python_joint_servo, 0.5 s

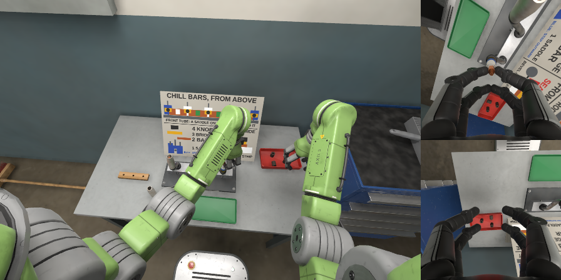R joints 12 -23 82 54 119 149 16, 464 -282 1040, 0 0 -100, -1 100 0, 39, tips 18 -27 146, 18 28 146, -18 28 147, -18 -27 146. L joints -30 5 45 60 125 141 2, 485 -35 981, -1 0 -100, 89 45 0, 8, tips 19 13 146, 18 -11 145, -18 -5 143, -18 6 143. Torso joints 830. Base. Head 5 55. Camera 106 4 1666, 57 5 -82, 9 -100 0
right.servo_j([0.215, -0.408, 1.439, 0.945, 2.072, 2.607, 0.280])
right.gripper.move(0.039)
right.move_thumb(0.018, -0.027, 0.146)
right.move_index(0.018, 0.028, 0.146)
right.move_middle(-0.018, 0.028, 0.147)
right.move_ring(-0.018, -0.027, 0.146)
left.servo_j([-0.520, 0.080, 0.784, 1.043, 2.190, 2.460, 0.030])
left.gripper.move(0.008)
left.move_thumb(0.019, 0.013, 0.146)
left.move_index(0.018, -0.011, 0.145)
left.move_middle(-0.018, -0.005, 0.143)
left.move_ring(-0.018, 0.006, 0.143)
torso.move(0.830)
base.move(0.000, 0.000, 0.000)
head.move(0.086, 0.959)

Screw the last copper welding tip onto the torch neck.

right.servo_j([0.214, -0.409, 1.440, 0.946, 2.072, 2.608, 0.280])
right.move_thumb(0.018, -0.026, 0.146)
right.move_ring(-0.018, -0.028, 0.146)
left.servo_j([-0.527, 0.033, 0.857, 1.007, 2.212, 2.437, -0.328])
left.gripper.move(0.000)
left.move_thumb(0.019, -0.001, 0.139)
left.move_index(0.018, 0.006, 0.137)
left.move_middle(-0.018, 0.007, 0.137)
left.move_ring(-0.018, -0.005, 0.137)
head.move(0.087, 0.959)
